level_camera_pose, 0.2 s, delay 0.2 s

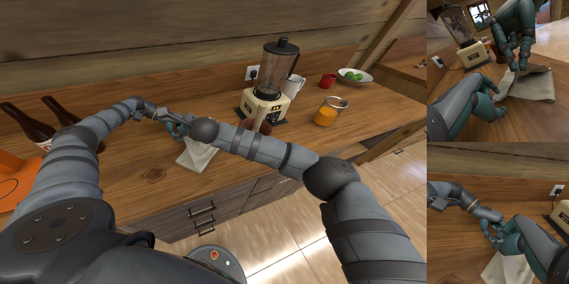R -121 382 363, -52 84 12, 9 -9 99, 0, tips 15 38 126, 17 53 126, 6 45 63, -10 43 56, -22 42 51. L -129 464 423, 32 91 -27, -93 26 -25, 21, tips 15 -22 125, 15 -72 125, 6 -43 74, -10 -40 66, -22 -39 59. Camera 489, 0 76 65, 100 0 0
R470596341448584512509491599000t500500500i500500500m500500500r500500500l500500500 L468616356532591473407526475021t500500500i500500500m500500500r500500500l500500500

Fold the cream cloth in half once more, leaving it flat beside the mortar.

Rt501516494i502485494 L469616355532591473407526476013t500494500i500505500
